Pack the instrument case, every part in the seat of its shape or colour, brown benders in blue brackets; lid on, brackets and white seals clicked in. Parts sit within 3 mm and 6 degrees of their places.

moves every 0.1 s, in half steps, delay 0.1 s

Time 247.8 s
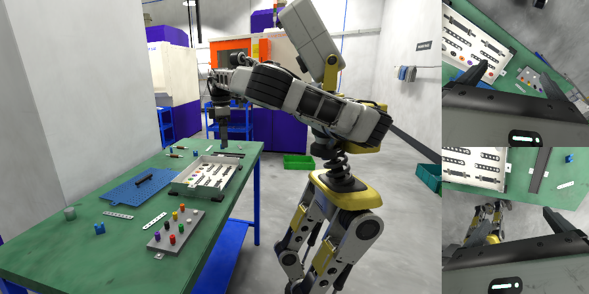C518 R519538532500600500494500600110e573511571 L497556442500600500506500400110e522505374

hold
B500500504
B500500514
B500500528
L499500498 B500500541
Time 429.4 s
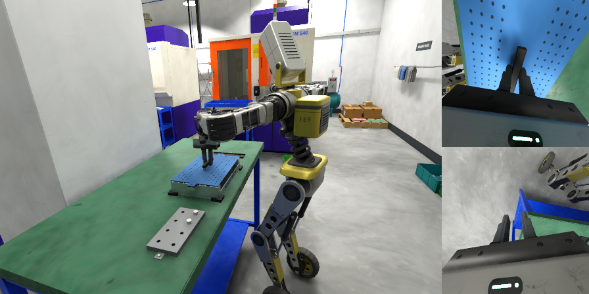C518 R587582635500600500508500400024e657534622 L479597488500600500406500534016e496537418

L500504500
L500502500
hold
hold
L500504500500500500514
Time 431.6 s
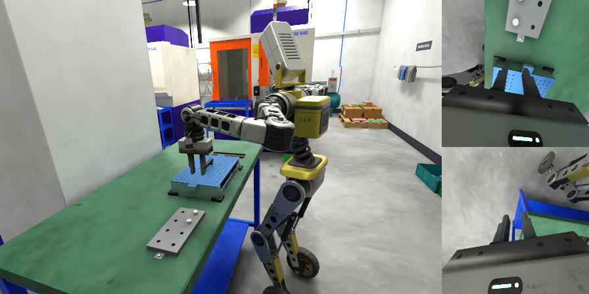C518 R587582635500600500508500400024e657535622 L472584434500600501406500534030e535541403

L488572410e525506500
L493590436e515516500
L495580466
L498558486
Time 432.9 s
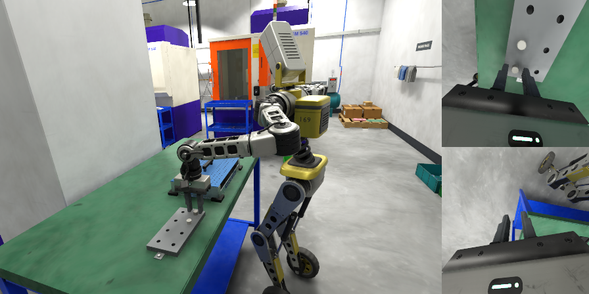C518 R587582635500600500508500400024e657535622 L470610416500600500406500534030e540544403

hold
hold
L500500500500500500470
hold
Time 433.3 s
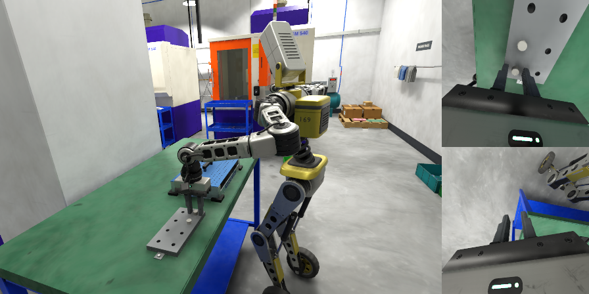C518 R587582635500600500508500400024e657535622 L470611416500600500406500534030e540544403

hold
hold
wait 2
L500482500
L499460504e502496499
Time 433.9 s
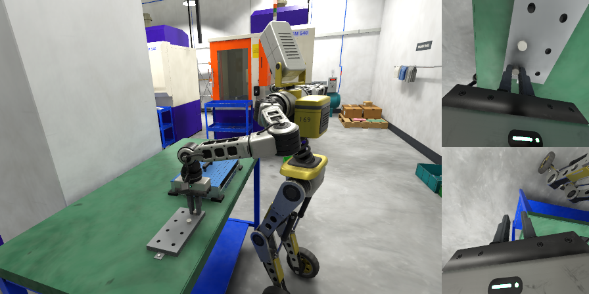C518 R587582635500600500508500400024e657535622 L470611416500600500406500534015e540544403

L499434519e502496499
L497416542e494492500
L493426576
L491448608
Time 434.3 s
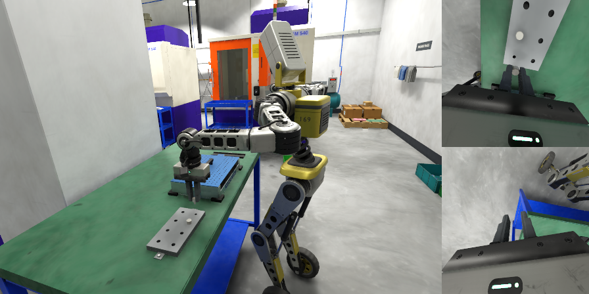C518 R587582635500600500508500400024e657534622 L470597420500600500406500534015e540543403

L491472622
L490488627e424494510
L491496629e410500520
L491500631
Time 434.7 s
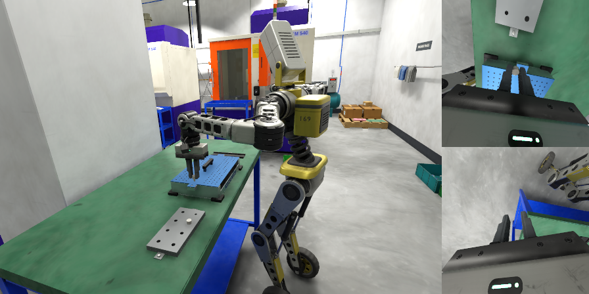C518 R587582635500600500508500400024e657534622 L468590446500600499406500534015e526540404

L496500632
L503502629
L514500629
L523500626
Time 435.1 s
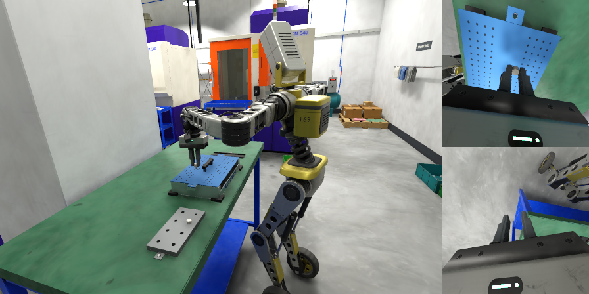C518 R587582635500600500508500400024e657534622 L467590475500600499406500534015e504538413

L537500623
L548500620
L559500613e426486596
L570502608e433484605
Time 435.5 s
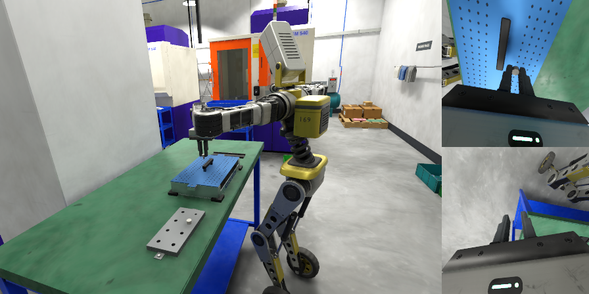C518 R587582635500600500508500400024e657534622 L475590502500600499406500534015e483535431

L573504603e443484611
Re500500500 L566512592
L546524564
L526534535
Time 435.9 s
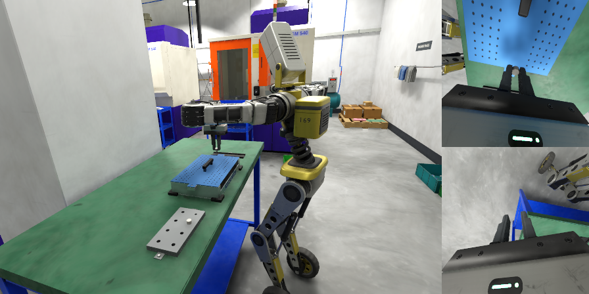C518 R587582635500600500508500400024e657535622 L490591524500600499406500534015e470532455

L507524512
L501508502
hold
L500500500
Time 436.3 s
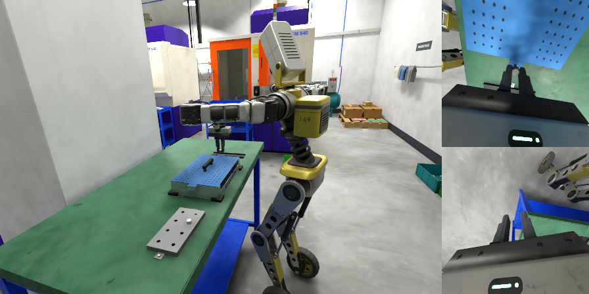C518 R587582635500600500508500400024e657534622 L493596529500600500406500534015e469533462

hold
L498504499
L497510497498500501500
L499512498
L500510500
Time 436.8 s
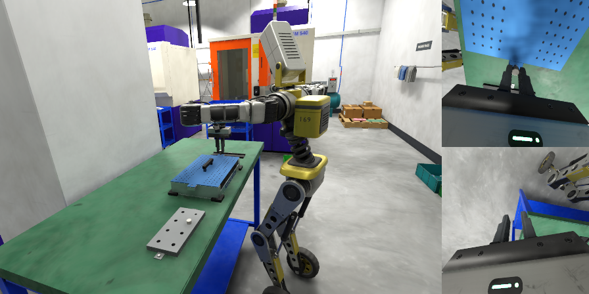C518 R587582635500600500508500400024e657534622 L493597529500600499406500534015e469534462

L500510500
L500512500
L500514500
L500516500
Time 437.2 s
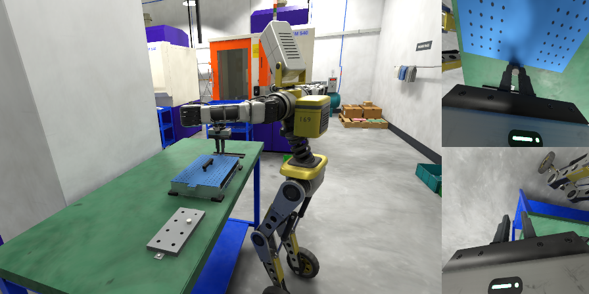C518 R587582635500600500508500400024e657534622 L493599529500600499406500534015e468534462

L500520500
L500520500
L499518498
hold
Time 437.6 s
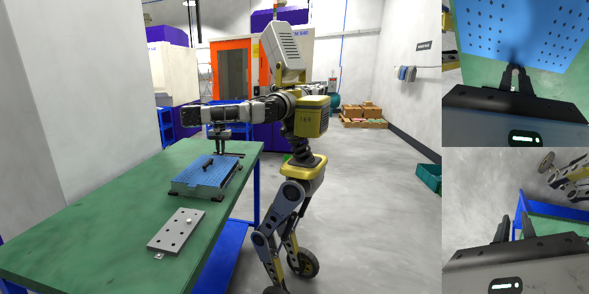C518 R587582635500600500508500400024e657534622 L493600529499600499406500534015e468535462

hold
L499508498
L499500498
L499498498
hold
